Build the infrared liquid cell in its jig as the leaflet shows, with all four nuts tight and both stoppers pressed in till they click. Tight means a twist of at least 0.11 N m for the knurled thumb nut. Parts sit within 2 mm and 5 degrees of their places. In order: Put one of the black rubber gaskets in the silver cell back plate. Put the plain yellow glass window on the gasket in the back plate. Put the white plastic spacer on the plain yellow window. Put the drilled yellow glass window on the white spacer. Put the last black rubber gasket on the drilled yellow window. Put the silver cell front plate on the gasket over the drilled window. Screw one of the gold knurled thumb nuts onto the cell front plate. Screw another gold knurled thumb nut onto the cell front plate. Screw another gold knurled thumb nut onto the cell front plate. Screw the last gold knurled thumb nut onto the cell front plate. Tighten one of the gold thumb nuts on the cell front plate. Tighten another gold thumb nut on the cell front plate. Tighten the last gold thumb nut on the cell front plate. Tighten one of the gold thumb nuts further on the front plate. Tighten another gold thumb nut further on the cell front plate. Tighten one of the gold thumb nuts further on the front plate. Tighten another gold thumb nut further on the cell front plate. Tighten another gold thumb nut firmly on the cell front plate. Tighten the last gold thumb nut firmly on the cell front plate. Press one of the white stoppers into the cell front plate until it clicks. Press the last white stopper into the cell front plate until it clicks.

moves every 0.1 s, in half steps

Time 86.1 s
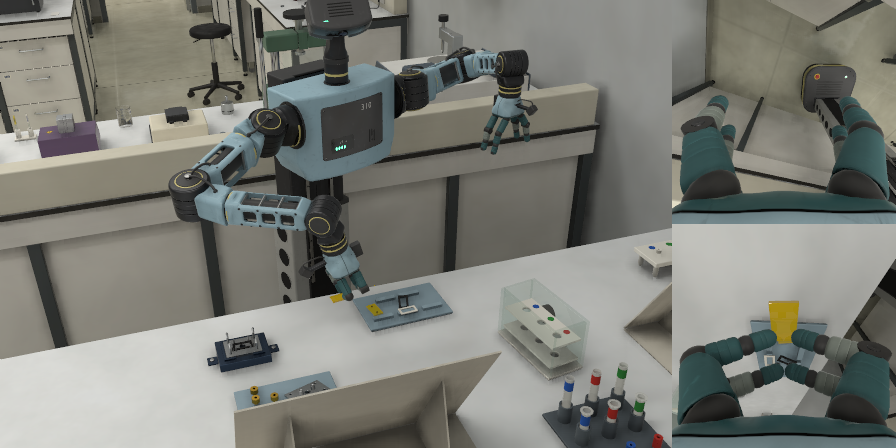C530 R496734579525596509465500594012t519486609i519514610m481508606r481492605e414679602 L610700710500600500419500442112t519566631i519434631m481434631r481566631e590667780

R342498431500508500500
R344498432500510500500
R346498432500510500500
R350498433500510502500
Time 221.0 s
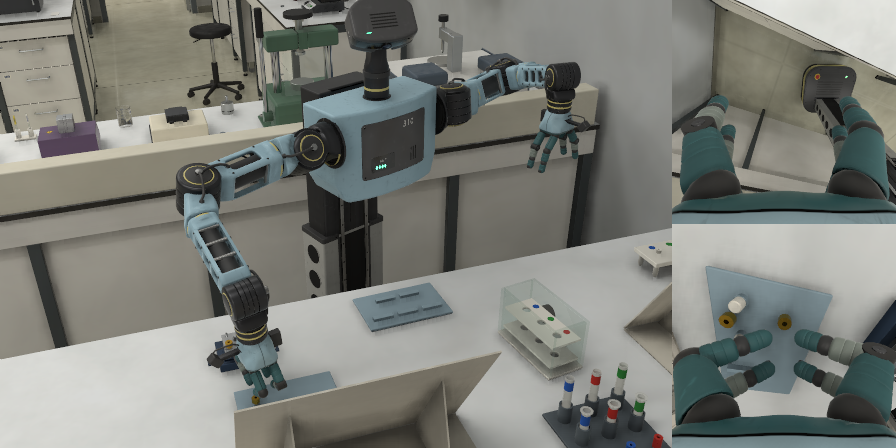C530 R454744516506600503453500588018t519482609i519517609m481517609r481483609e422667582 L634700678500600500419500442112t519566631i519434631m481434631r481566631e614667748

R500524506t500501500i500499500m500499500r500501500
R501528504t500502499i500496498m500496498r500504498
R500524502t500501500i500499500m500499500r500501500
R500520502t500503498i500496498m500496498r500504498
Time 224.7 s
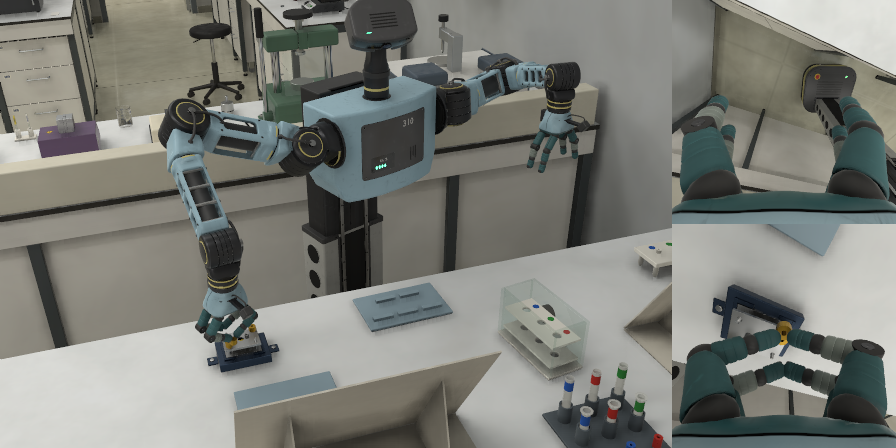C530 R433734547495600504429499430005t519490610i519510609m481506607r481494607e414640606 L634700678500600500419500442112t519566631i519434631m481434631r481566631e614667748

R465498541500384500500
R466500543502394500500
R470504544502410500500
R478506538502432500500
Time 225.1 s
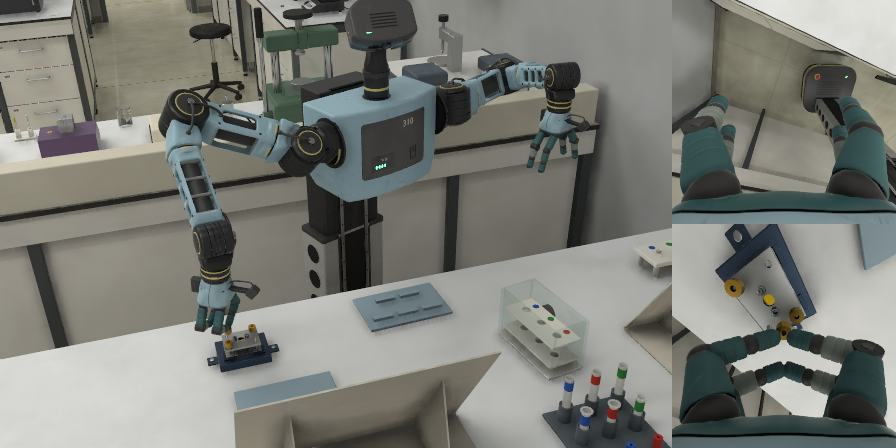C530 R428734553493600501481499402005t519490610i519510609m481506607r481494607e413638614 L634700678500600500419500442112t519566631i519434631m481434631r481566631e614667748

R484506529500454500500
R491504518
hold
R497500503502496500500
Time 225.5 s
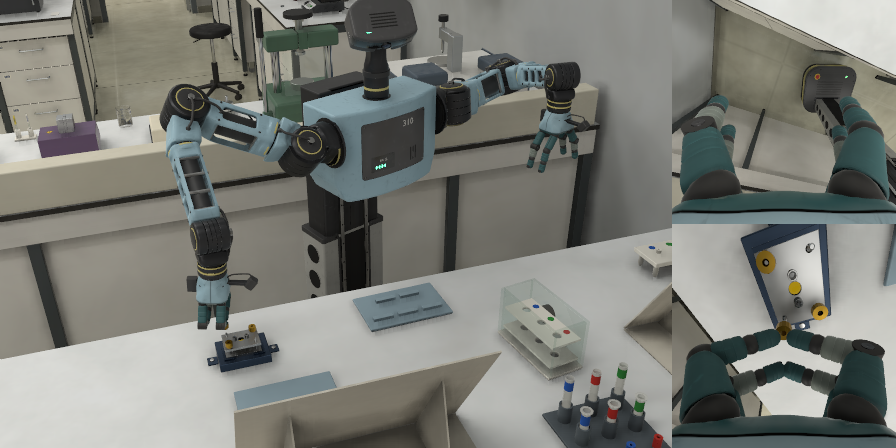C530 R426735557493600499501499400005t519489610i519510609m481506607r481494607e413636617 L634700678500600500419500442112t519566631i519434631m481434631r481566631e614667748

Ri500491493
hold
hold
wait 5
R502504500
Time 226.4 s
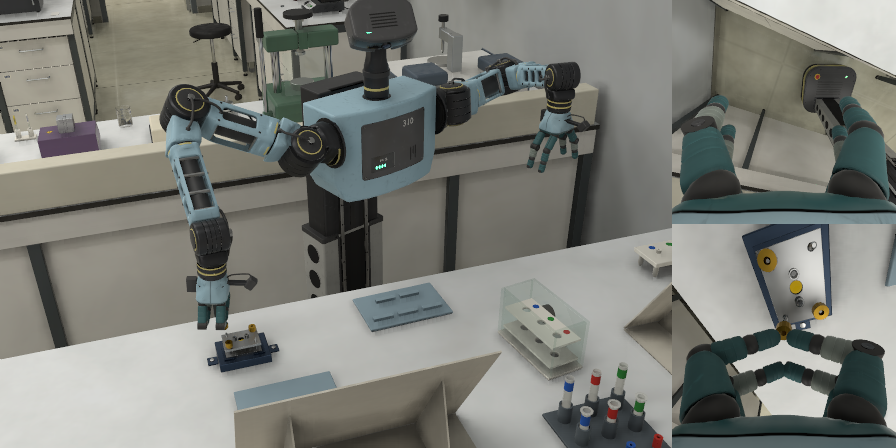C530 R426735557493600500501500400005t519489610i519510609m481506607r481494607e413637617 L634700678500600500419500442112t519566631i519434631m481434631r481566631e614667748

R502508500
R502512500
R500514498t500507495i500491494
R500514498
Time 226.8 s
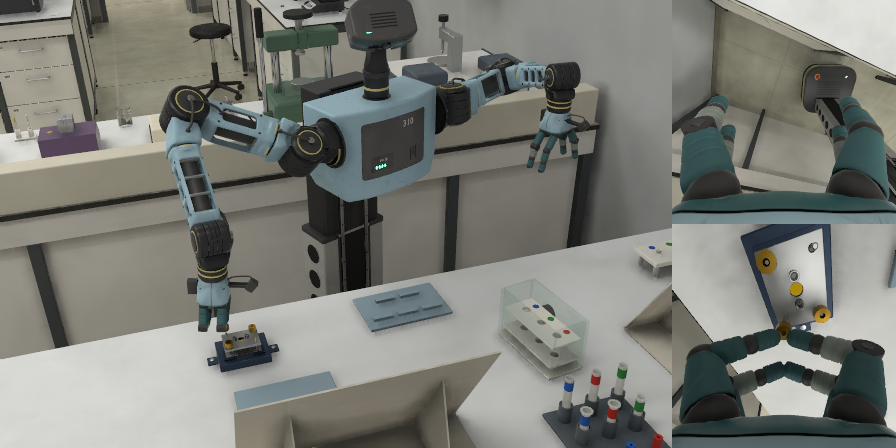C530 R426736557493600500501500400005t519489610i519510609m481506607r481494607e413637616 L634700678500600500419500442112t519566631i519434631m481434631r481566631e614667748

R500514500
R500514500
R498514500
R498512500
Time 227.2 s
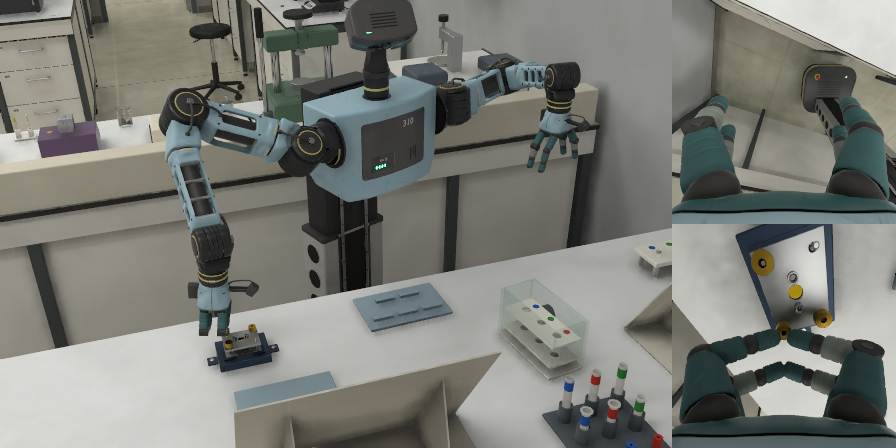C530 R426739556493600500501500400005t519490610i519510609m481506607r481494607e412638615 L634700678500600500419500442112t519566631i519434631m481434631r481566631e614667748

R498506500498500500500
R500500500500500500500
hold
hold
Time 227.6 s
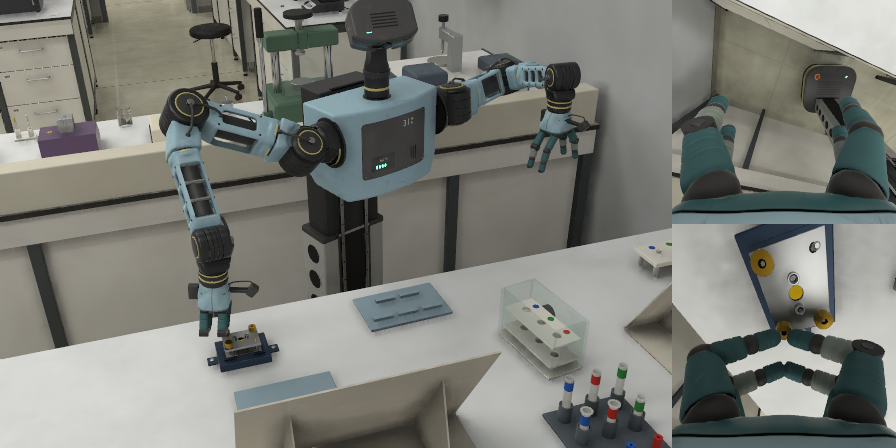C530 R426739556493600500501500400005t519490610i519510610m481506607r481494607e412638614 L634700678500600500419500442112t519566631i519434631m481434631r481566631e614667748

hold
hold
hold
R500500508498548500500
R500500516498594500500
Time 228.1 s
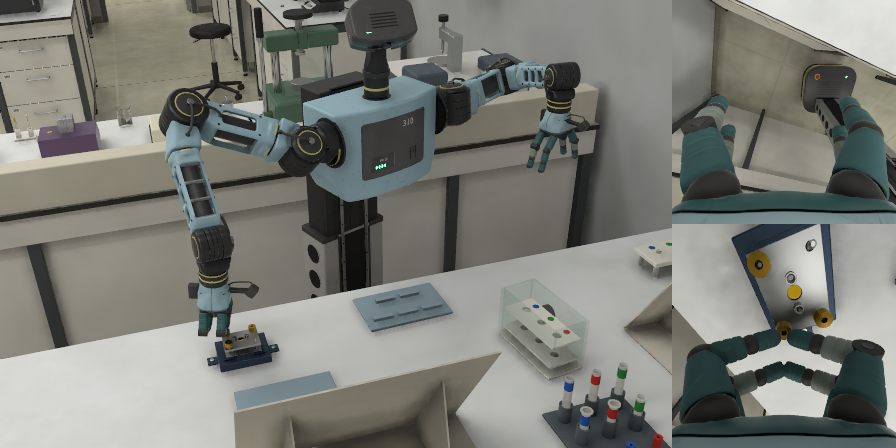C530 R426739557493600500490500400005t519490610i519510610m481506607r481494607e413638614 L634700678500600500419500442112t519566631i519434631m481434631r481566631e614667748

R505500522500634500500
R509500523500648500500
R514500520500654498500
R516500517500654498500e507490498
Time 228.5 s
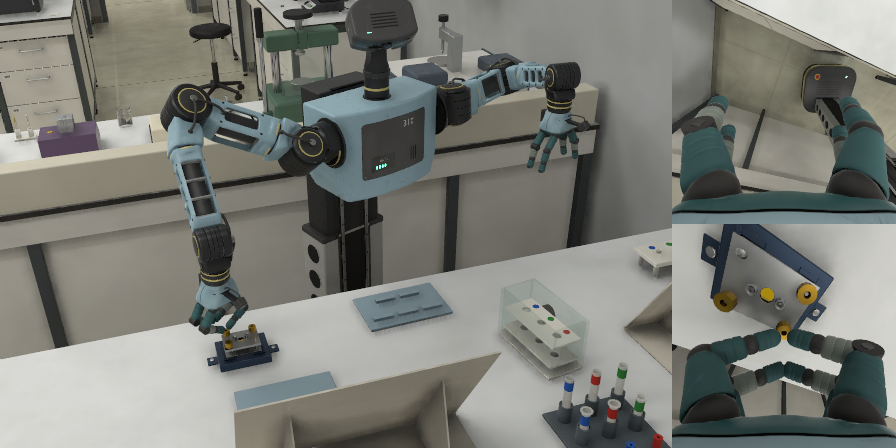C530 R428739560496600505422500437005t519490610i519510610m481506607r481494607e414635614 L634700678500600500419500442112t519566631i519434631m481434631r481566631e614667748

R519500513500656498500e507488496
R520498509502656499500e508490494
R522500503502656499500e509486490
R521500499500656498500e511486488
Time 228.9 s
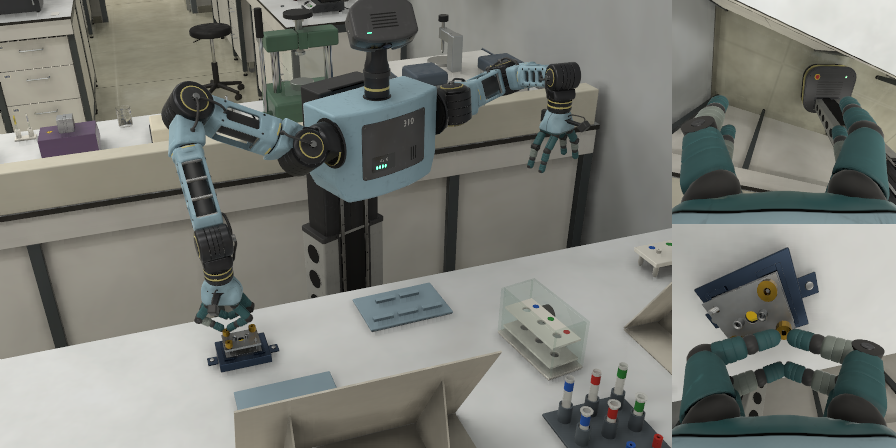C530 R432739561502600507401501517005t519490610i519510610m481506607r481494607e415633613 L634700678500600500419500442112t519566631i519434631m481434631r481566631e614667748

R520500495500656500500e514482487
R519500490500656500500
R516500485500656498500
R511500482500656498500
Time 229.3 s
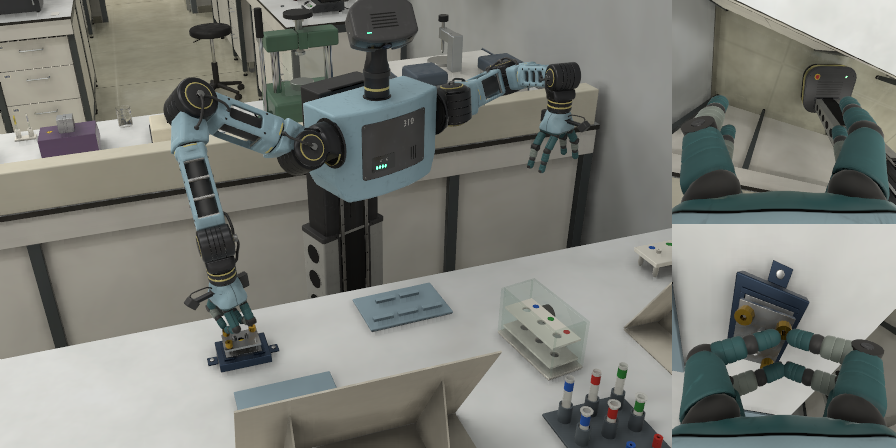C530 R435739559506600503448501585005t519489610i519510610m481506607r481494607e418630610 L634700678500600500419500442112t519566631i519434631m481434631r481566631e614667748

R507500481500658498500
R501498480500658498500
R497500479500656500500
R491500479500656500500
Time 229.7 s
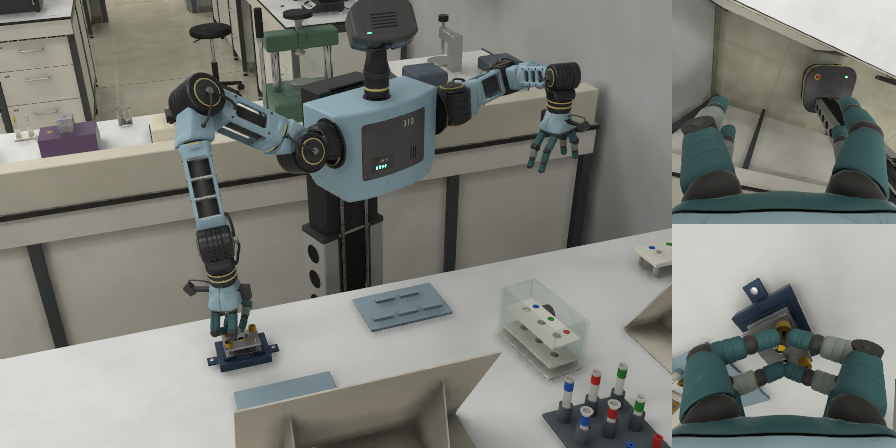C530 R436739555507600497530500595005t519489610i519510610m481506607r481494607e422626606 L634700678500600500419500442112t519566631i519434631m481434631r481566631e614667748

R486500482500656500500
R483500485500656498500
R480500489500656498500
R477498494500656500500e553474460
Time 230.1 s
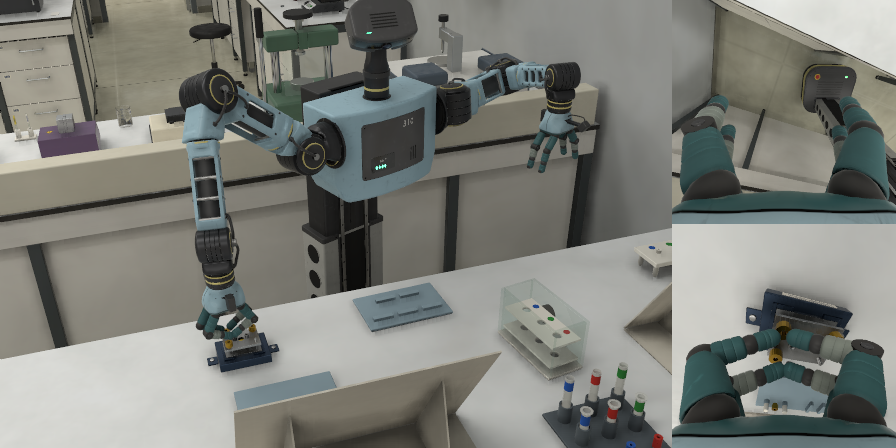C530 R433739552503600494592500540005t519489610i519510610m481506607r481494607e430621599 L634700678500600500419500442112t519566631i519434631m481434631r481566631e614667748

R474498498500656500500e558478459
R474498504500656500500e560480459
R475498508500656500500e560484459
R476498513500650502500t500505496i500493495m500496497r500504497e557488461
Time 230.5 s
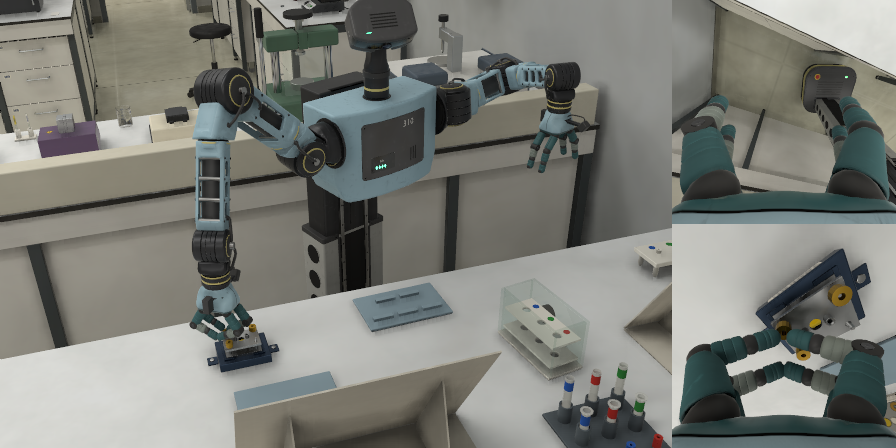C530 R429739552498600494590499457005t519490610i519510610m481506607r481494607e439618593 L634700678500600500419500442112t519566631i519434631m481434631r481566631e614667748

R483498512500614502500t500502499i500498499m500499499r500501499e544492472
R489500510500572500500t500499500i500501500m500501500r500499500e527496482
R495500505500536500500t500496500i500503500m500503500r500497500e513498491
Rt500494500i500506500m500505500r500495500
